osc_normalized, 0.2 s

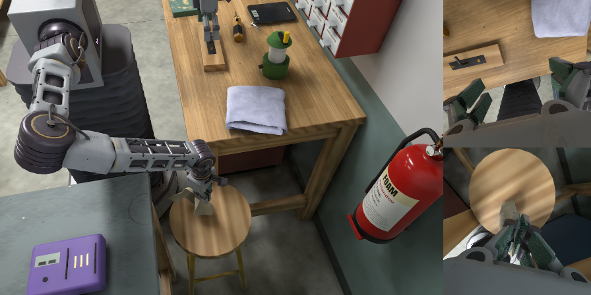R 387 -555 807, 0 -1 -100, -73 -68 1, 3. L 500 -89 1140, 0 0 -100, 0 -100 0, 112. Camera 329 -1107 1798, 13 60 -79, 98 -21 1

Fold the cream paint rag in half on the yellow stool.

[0.046, 0.090, 0.155, 0.006, 0.008, 0.211, 0.89, 0.000, 0.000, 0.000, 0.000, 0.000, 0.000, -1.00]
